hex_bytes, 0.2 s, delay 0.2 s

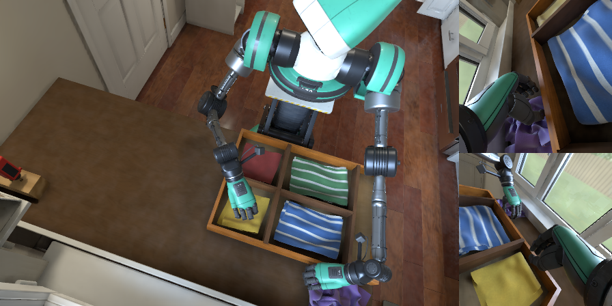R 135 896 271, 25 95 -19, 29 -26 -92, 6, tips 15 37 124, 21 58 125, 4 57 125, -12 58 122, -28 60 109. L 370 1008 80, -1 99 -12, 100 0 -10, 44, tips 15 -17 124, 21 -76 125, 4 -76 125, -12 -77 121, -28 -78 109. Base. Camera 1764, 6 88 47, 100 -7 0

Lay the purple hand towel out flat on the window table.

800800800800800800EF98008008008008008008008008008008008008008008007F88068128008008008A5800800800800800800800800800800800800800800800800800800
